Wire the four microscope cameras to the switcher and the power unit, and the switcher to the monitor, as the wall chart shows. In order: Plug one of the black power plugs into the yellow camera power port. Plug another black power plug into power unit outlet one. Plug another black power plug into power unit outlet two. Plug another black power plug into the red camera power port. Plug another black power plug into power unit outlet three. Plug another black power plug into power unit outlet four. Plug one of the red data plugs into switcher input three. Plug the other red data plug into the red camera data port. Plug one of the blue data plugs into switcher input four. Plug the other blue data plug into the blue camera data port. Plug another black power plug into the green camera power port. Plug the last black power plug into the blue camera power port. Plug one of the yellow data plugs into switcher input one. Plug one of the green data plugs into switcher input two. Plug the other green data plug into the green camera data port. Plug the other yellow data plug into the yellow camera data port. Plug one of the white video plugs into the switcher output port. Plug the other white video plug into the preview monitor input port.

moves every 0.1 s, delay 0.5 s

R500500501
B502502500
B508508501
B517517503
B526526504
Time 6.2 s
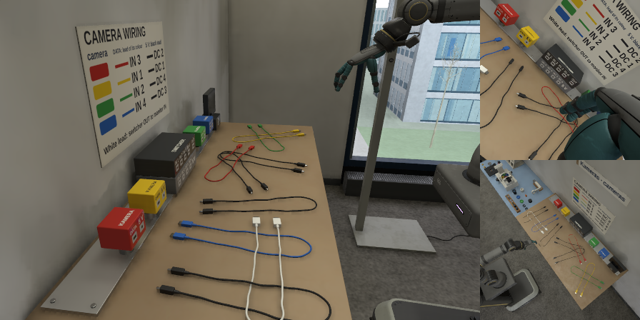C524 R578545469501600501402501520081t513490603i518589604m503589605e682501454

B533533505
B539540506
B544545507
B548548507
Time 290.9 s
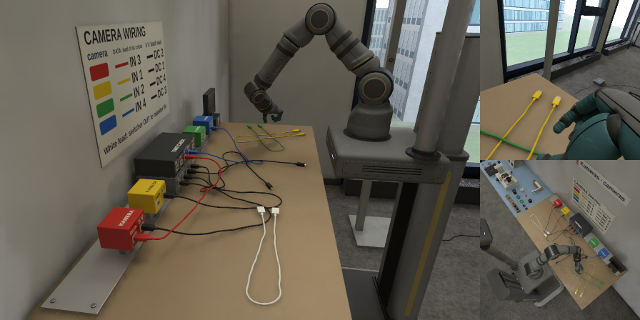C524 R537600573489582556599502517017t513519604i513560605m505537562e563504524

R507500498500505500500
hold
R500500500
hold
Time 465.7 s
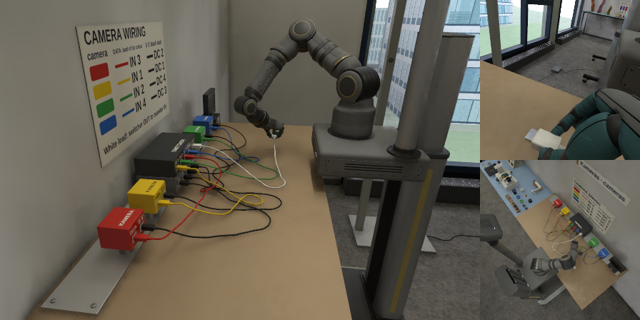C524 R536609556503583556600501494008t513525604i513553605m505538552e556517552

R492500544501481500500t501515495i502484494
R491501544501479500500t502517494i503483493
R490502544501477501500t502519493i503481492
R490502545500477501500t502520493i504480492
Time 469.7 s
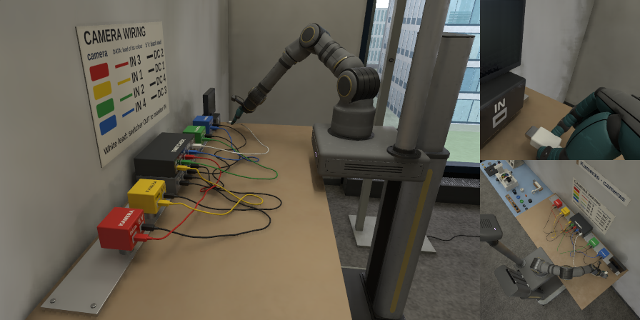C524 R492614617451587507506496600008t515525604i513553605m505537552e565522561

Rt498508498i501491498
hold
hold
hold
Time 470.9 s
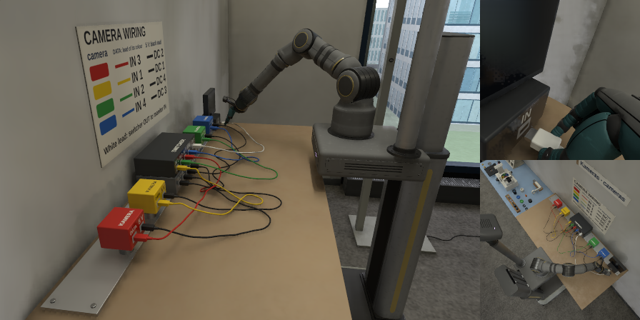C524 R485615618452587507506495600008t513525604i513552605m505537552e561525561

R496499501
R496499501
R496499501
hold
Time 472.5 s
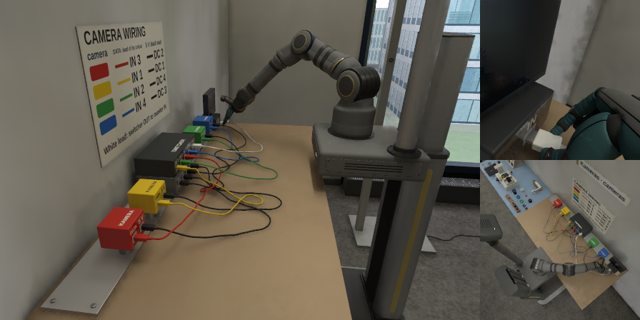C524 R483614618451587507508496600006t512526604i519552605m505537552e560526561

Rt502508498
hold
hold
R500499499
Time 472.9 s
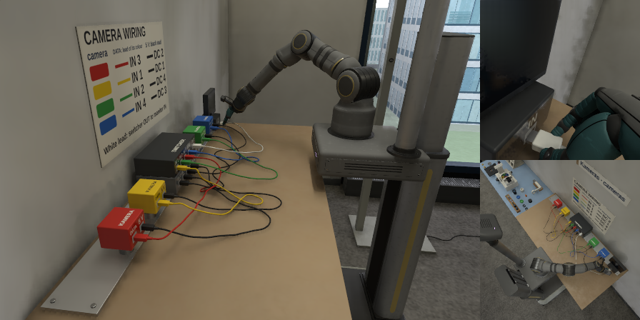C524 R483615618451587507508496600007t513525604i513552605m505537552e560526561

R500499498
Rt498509498
hold
hold
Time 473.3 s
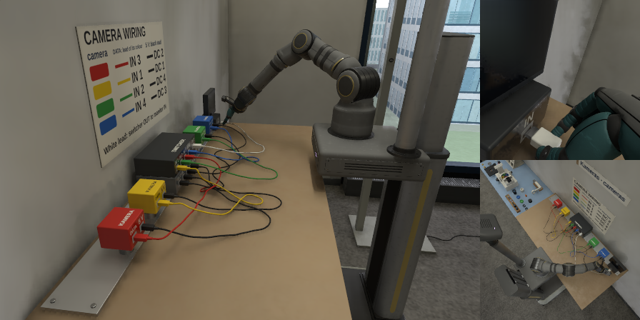C524 R484615618451587507508496600008t516524604i513552605m505537552e561526561

hold
hold
R499500500502500499500
R499501501504500499500
hold
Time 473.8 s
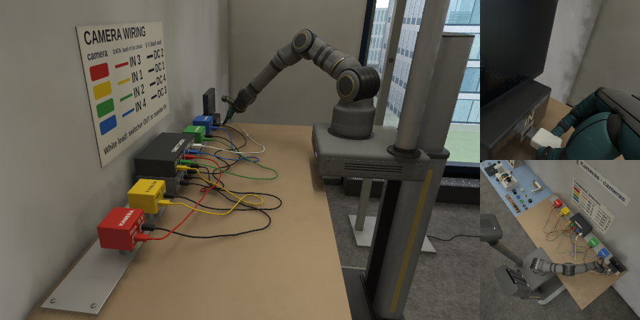C524 R484614618451587507508496600008t515524604i513552605m505537552e561525561

R498500501
R497499500
R497499500
R497500499500503499500
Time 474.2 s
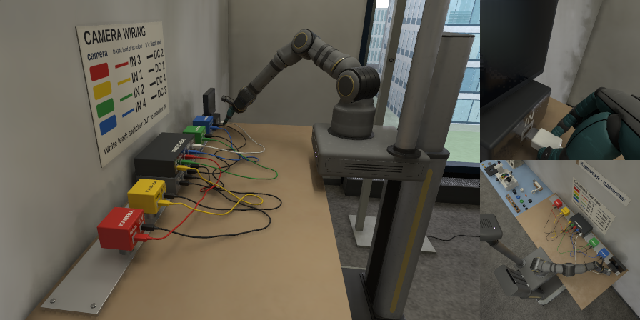C524 R484614618451587508508496600008t514524604i513552605m505537552e560526561

R497500499500505499500
R496500498500508500500
R496500498500508500500t500510497i501491497
R496501498500507500500t501512496i502488496
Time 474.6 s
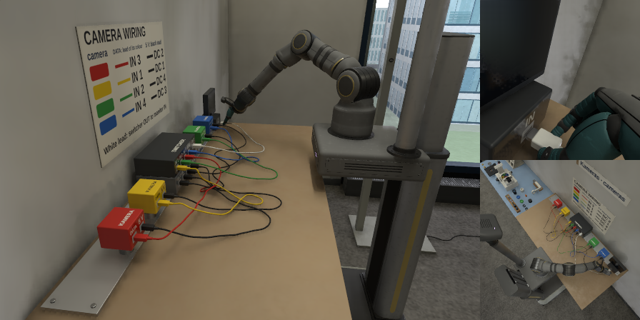C524 R484615618451587510508493599008t514524604i513552605m505537552e560526560

R497501499t502514495i503486495
Rt502516494i503484494
Rt502518494i503482493
Rt503520493i503480492
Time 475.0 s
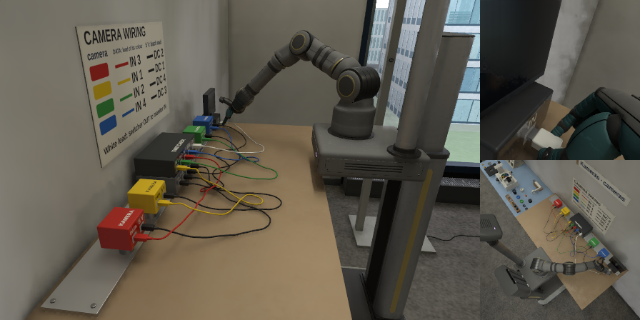C524 R483615618452587512512493599008t514524604i513552605m505537552e558527560

hold
Rt503522491i503477490
R496500499t504523490i502475488
R494500499500500500500t504524490
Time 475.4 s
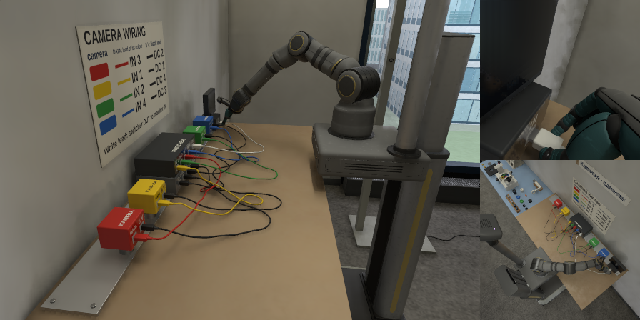C524 R483615618453587515518493598007t513525604i514552605m505537552e557527559

R493500499
R493500500500501500500
R492501500
R491501499500501500500t506524490
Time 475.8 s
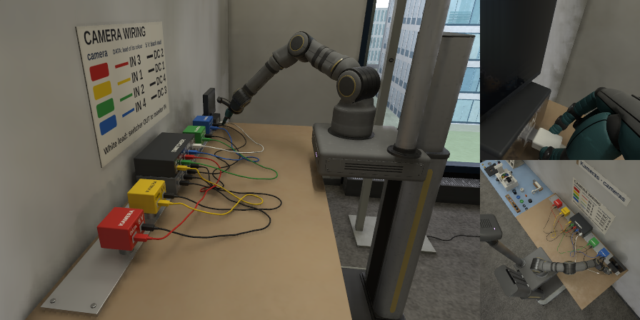C524 R483615618453587515518493598006t513526604i516552605m505537552e557527559

R491501499
R490501499500501501500
R489502499
R488502499500501501500
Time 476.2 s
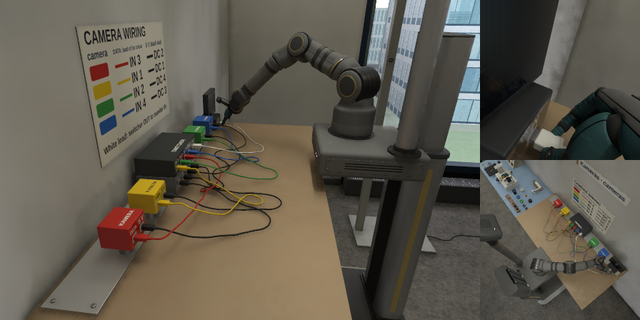C524 R482615618454587516519493598006t511526604i513552605m505537552e556528559

hold
Rt506522490i505476488
hold
hold
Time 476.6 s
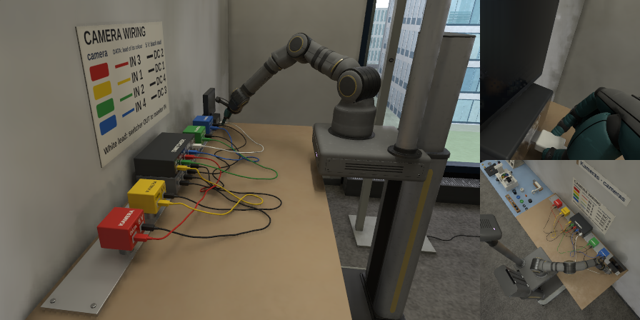C524 R482615618454587516521493598006t510527603i513552605m505537552e555529559

R495501500500498500500
hold
hold
hold
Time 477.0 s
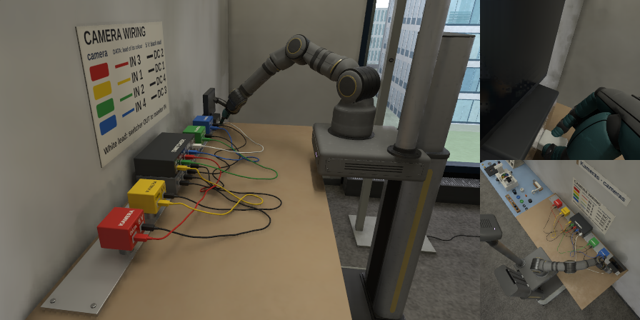C524 R480615618454587517522493597002t513530603i513550604m505537552e554530558

R495501500500499500500
hold
hold
hold
R497500500500498501500
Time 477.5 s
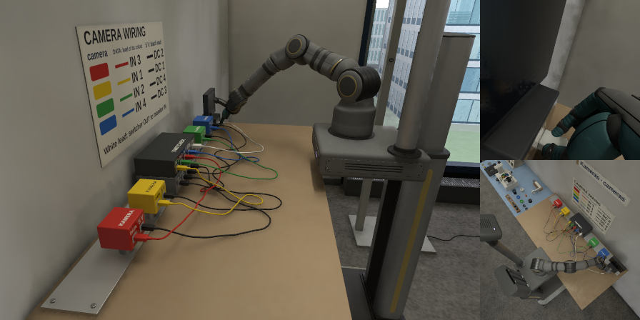C524 R480615618454587516520492598001t513530603i513550604m505537552e555530558

R498500500500497501500
R499500500500496500500
R501500500500495500500
R502500501500495500500
R502500501500495500500
R502500500
hold
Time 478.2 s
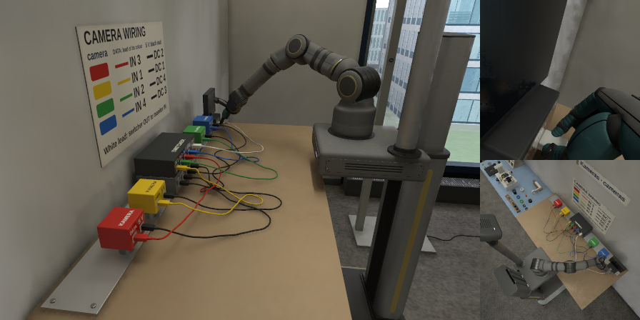C524 R480615618453587516518492598002t513530603i513550604m505537552e555529559

hold
hold
hold
hold
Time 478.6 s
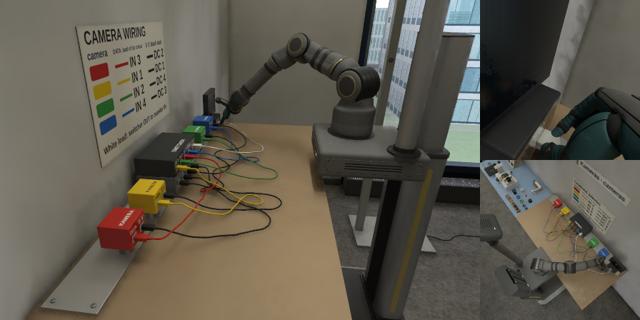C524 R480615618453587513513492599002t515529603i513549604m505537552e556528559

Rt501512496i502488495
Rt499500500i500500501
Rt500499500i500501500
Rt500499500i500501500
Rt500498500i500501499
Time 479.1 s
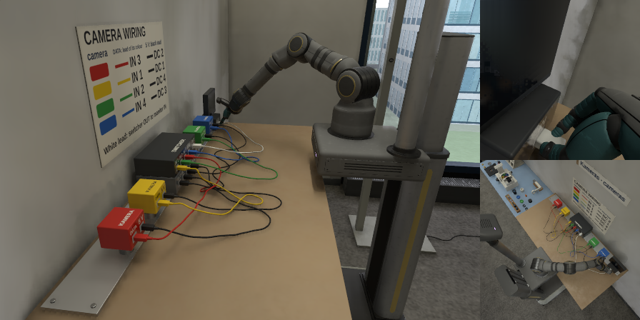C524 R480615618452587513512492599002t516529603i513549604m505537552e556528559

Rt500498500i500502500
Rt499490500i500509500m500498503
Rt498491501i500510501m500499506
Ri500507501m500500506
Rm500501506
Rt499498500m500500505
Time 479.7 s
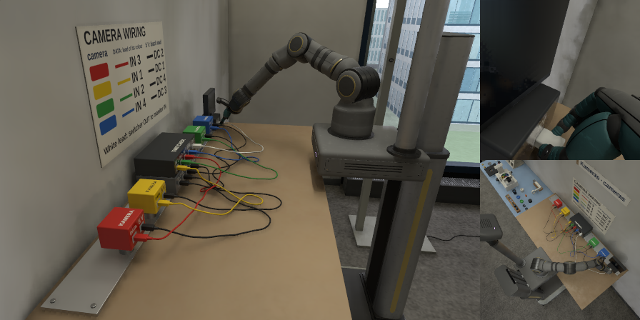C524 R481615618453587513512492599005t516527603i513552605m505537552e557528559

Rt499499500
hold
hold
R505495500t500495500i500505500
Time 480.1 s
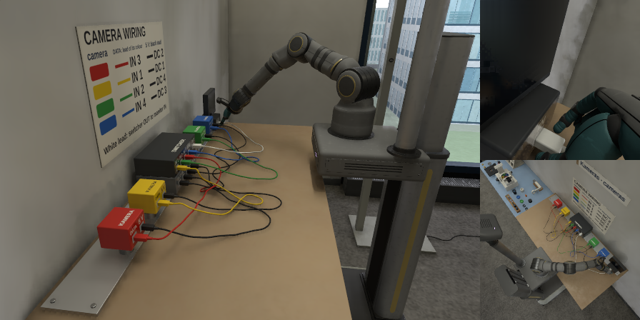C524 R481615618453587513513492599019t514518604i513561605m505536558e557528559

R512489499t500490500i500511500
R521480498t500487500i500513500
R529474496499501501500
R535470494498503502500e528464495
R539469492497505503500
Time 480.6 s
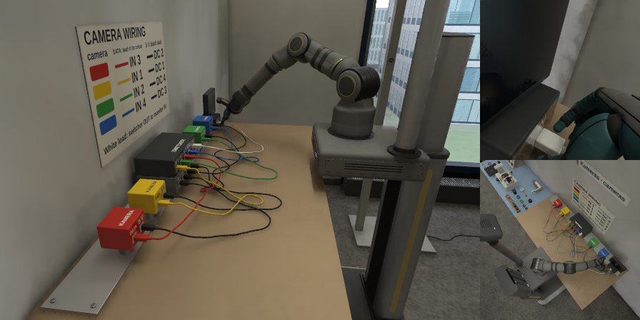C524 R481615618453587513512492599021t513516604i513562606m505536562e557528559

R541469491497506504500
R542469491497507504500
R542469491497508504500
R542469492497508504500
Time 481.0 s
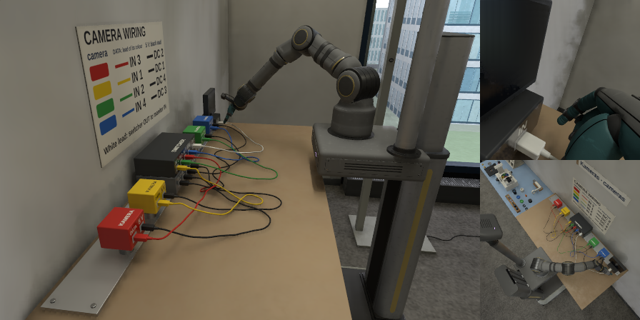C524 R488608617452587513514493599039t513504604i513575606m505536562e562519558

R539471493497507504500
R534474494497506504500
R526480495497505503500
R519486496
